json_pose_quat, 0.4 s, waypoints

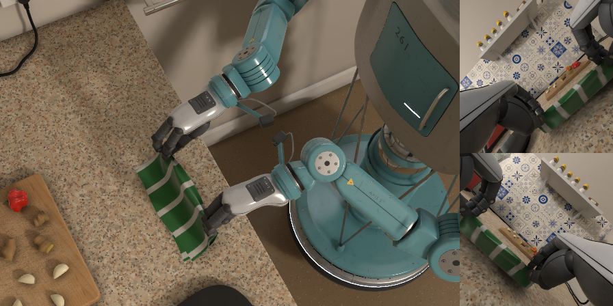R 582 -92 954, 57 6 -82, 81 8 58, 0, tips 16 40 123, 22 52 125, 5 52 124. L 572 74 954, 58 1 -82, -82 -2 -58, 0, tips 17 -44 122, 21 -57 124, 4 -54 123. Camera 788 434 2094, -24 -37 -90, -88 47 4
{"right": {"position": [0.582, -0.092, 0.954], "rotation": [0.202, 0.642, 0.705, 0.225], "gripper": 0.000, "thumb": [0.016, 0.040, 0.123], "index": [0.022, 0.052, 0.125], "middle": [0.005, 0.052, 0.124]}, "left": {"position": [0.572, 0.074, 0.954], "rotation": [0.217, -0.683, 0.665, -0.211], "gripper": 0.000, "thumb": [0.017, -0.044, 0.122], "index": [0.021, -0.057, 0.124], "middle": [0.004, -0.054, 0.123]}}

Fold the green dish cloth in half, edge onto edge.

{"right": {"position": [0.558, -0.093, 0.922], "rotation": [0.201, 0.642, 0.705, 0.222], "thumb": [0.017, 0.054, 0.117], "index": [0.020, 0.042, 0.120], "middle": [0.005, 0.049, 0.122]}, "left": {"position": [0.548, 0.073, 0.923], "rotation": [0.216, -0.683, 0.665, -0.210], "thumb": [0.017, -0.053, 0.118], "index": [0.020, -0.049, 0.121], "middle": [0.004, -0.053, 0.122]}}
